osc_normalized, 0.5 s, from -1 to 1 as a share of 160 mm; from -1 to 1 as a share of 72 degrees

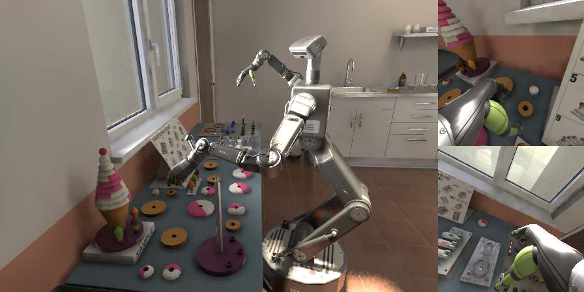R 472 -344 416, -1 18 -98, 100 10 1, 96, tips 15 -12 123, 21 106 124, 4 106 125, -13 107 122, -28 104 102. L 539 494 86, 39 -19 -90, -43 -90 0, 40, tips 15 -9 124, 15 -84 125, 6 -44 75, -10 -40 67, -21 -39 60. Base. Camera -84 1374 648, 39 -85 -35, -92 -40 -4

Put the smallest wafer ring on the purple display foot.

[0.000, 0.000, 0.000, 0.000, 0.000, 0.000, -1.00, 0.000, 0.000, 0.000, 0.000, 0.000, 0.000, 0.000, 0.000, 0.000, 0.000, 0.000, 0.000, 0.000, 0.000, 0.000, 0.050, -0.007, -0.038, 0.000, 0.000, 0.000, 0.17, 0.000, 0.000, 0.000, 0.000, 0.000, 0.000, 0.000, 0.000, 0.000, 0.000, 0.000, 0.000, 0.000, 0.000, 0.000, 0.000, 0.000, 0.000]
